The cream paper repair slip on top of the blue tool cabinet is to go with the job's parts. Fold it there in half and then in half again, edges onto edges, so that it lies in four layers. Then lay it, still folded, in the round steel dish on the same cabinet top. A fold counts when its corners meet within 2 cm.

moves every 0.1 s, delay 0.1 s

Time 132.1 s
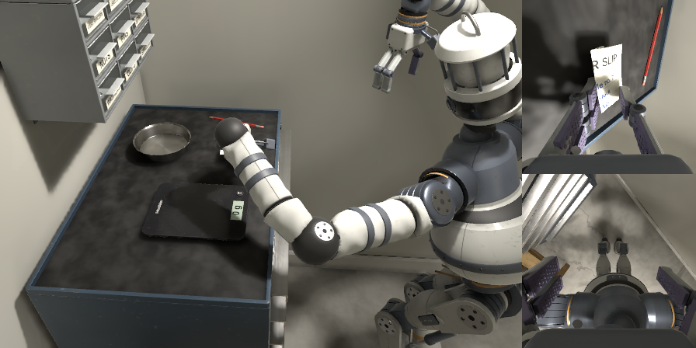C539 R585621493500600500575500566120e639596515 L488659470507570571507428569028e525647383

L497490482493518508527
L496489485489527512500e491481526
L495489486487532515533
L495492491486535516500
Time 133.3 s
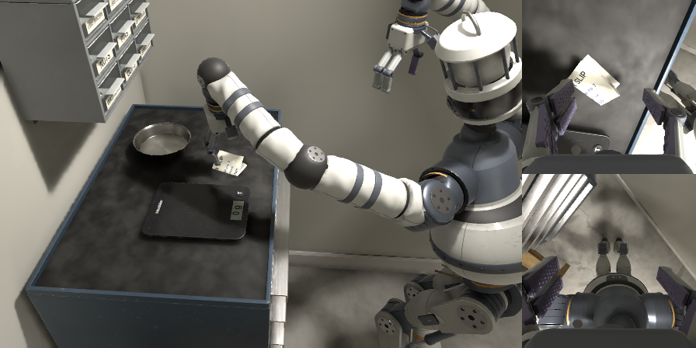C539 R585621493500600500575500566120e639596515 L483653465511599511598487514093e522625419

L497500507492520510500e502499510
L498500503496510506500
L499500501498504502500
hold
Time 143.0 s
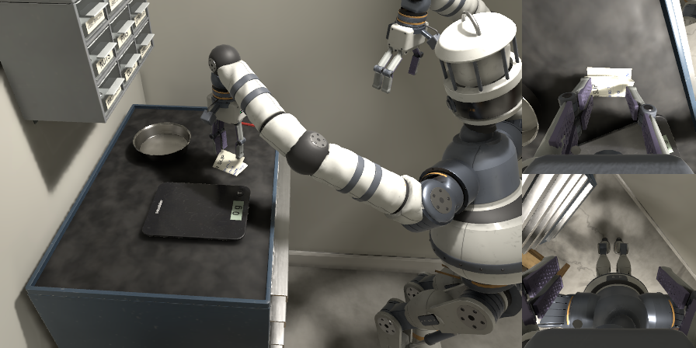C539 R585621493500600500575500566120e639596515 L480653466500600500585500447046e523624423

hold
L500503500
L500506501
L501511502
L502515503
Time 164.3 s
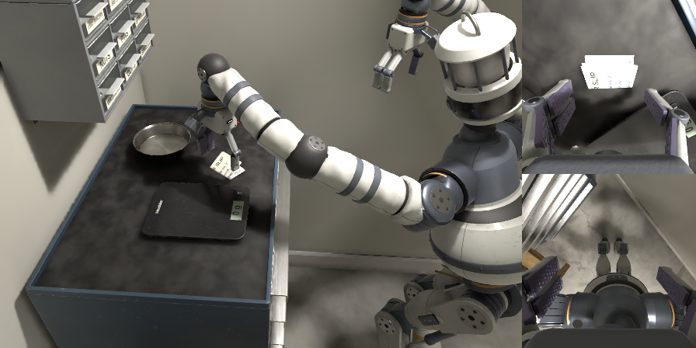C539 R585621493500600500575500566120e639596515 L475655460500600500571500429094e522625421

L501505500500499500500
L502511501500498500500
L502517501500498500497
L502519501500498500497
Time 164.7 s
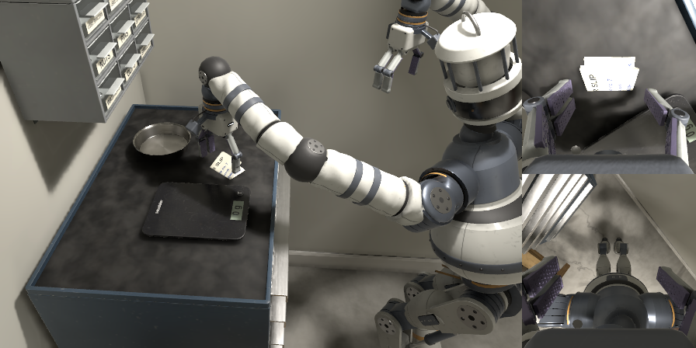C539 R585621493500600500575500566120e639596515 L475658460500600500572500431094e522627419

L502517501
L501512500501499500497
L500506500
hold
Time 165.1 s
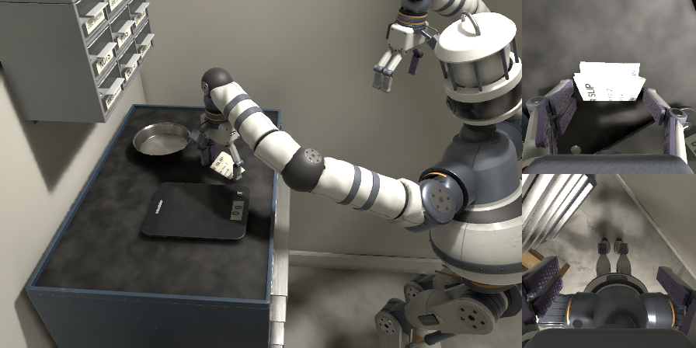C539 R585621493500600500575500566120e639596515 L476664460500600500573500432091e521630415

hold
L500500500500500500479
hold
hold
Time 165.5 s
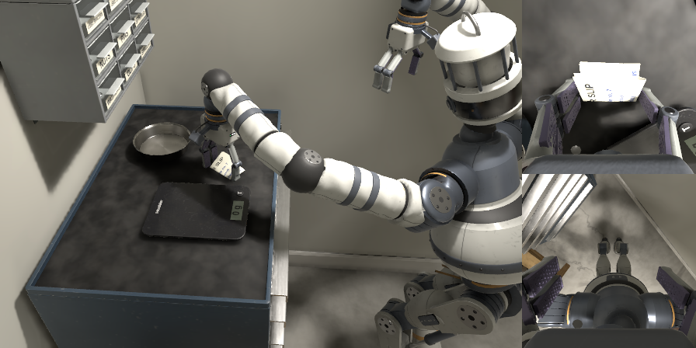C539 R585621493500600500575500566120e639596515 L476663460500600500573500432070e521629415

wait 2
L499502500500500500500
L499502500500500500490
L499502500500500500490
L499502500500500500490
hold
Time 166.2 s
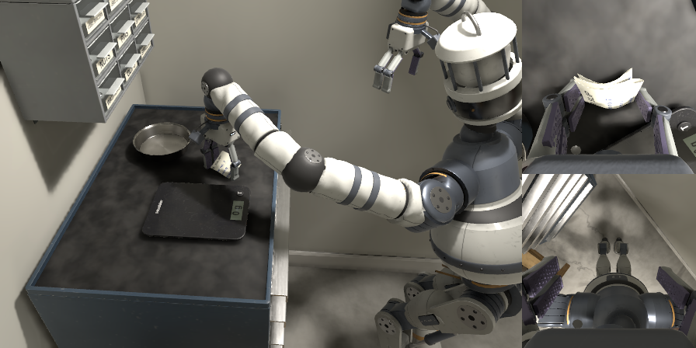C539 R585621493500600500575500566120e639596515 L476663460500600500573500432070e521629416

hold
L499503500500500500496
hold
hold
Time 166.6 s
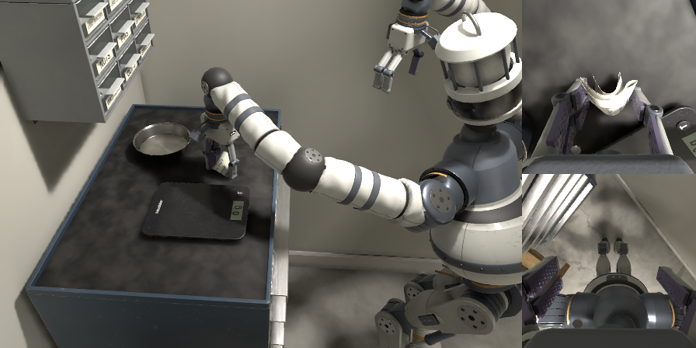C539 R585621493500600500575500566120e639596515 L476663460500600500573500432057e521629416

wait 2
L499502500500500500490
L499501500500500500490
L499502500500500500493
hold
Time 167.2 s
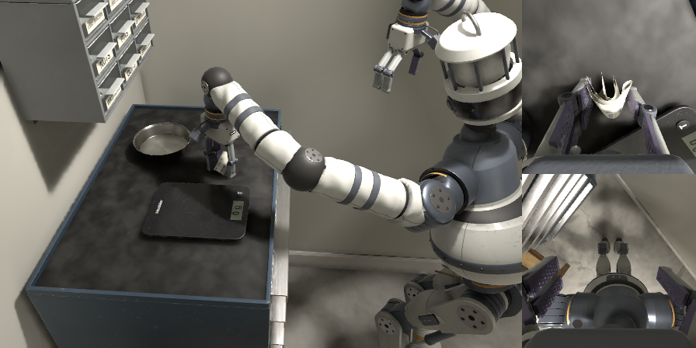C539 R585621493500600500575500566120e639596515 L476663460500600500573500432044e521629416

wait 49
L499502501500500500519
hold
hold
hold
hold
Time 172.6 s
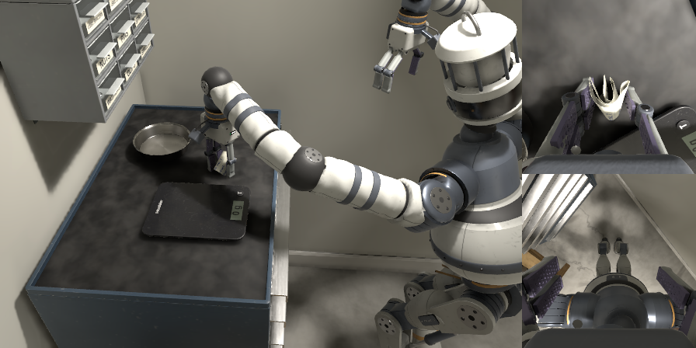C539 R585621493500600500575500566120e639596515 L476663460500600500573500432044e521629416

hold
hold
hold
L500501500500500500530
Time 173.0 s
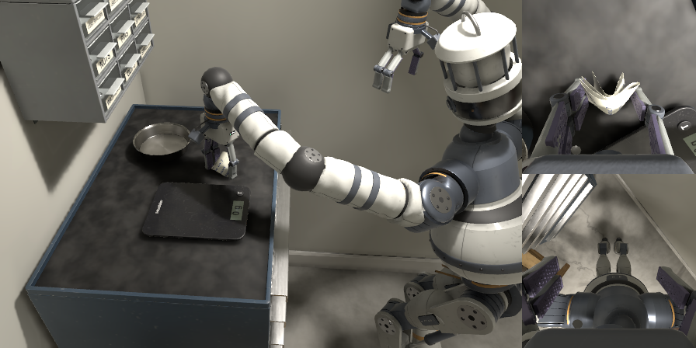C539 R585621493500600500575500566120e639596515 L476663460500600500573500432060e521629416

hold
hold
hold
hold
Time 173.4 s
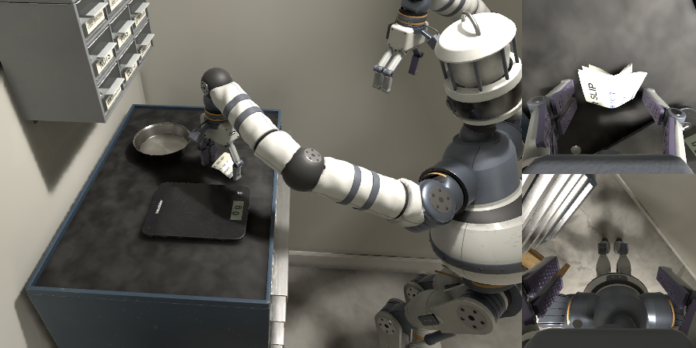C539 R585621493500600500575500566120e639596515 L476663460500600500573500432090e521629416

hold
hold
hold
L509497507
